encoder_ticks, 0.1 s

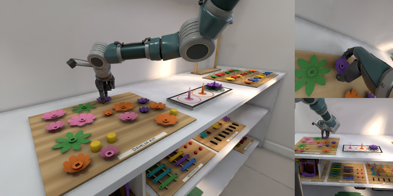R joints 36 27 -42 69 7 -72 74, 639 -258 25, 0 0 -100, 73 -68 0, 61, tips 15 8 124, 24 83 125, 6 85 126, -10 41 61, -21 40 56. Torso joints 784. Base. Camera 100 158 261, 54 -77 -35, -82 -57 -2
2457,2360,1565,2835,2125,1229,2888,61,15,8,124,24,83,125,6,85,126,-10,41,61,-21,40,56,784,0,0,2048

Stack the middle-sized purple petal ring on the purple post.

2458,2362,1566,2839,2126,1225,2886,47,15,12,124,24,81,125,6,82,125,-10,41,62,-20,40,56,784,0,0,2048
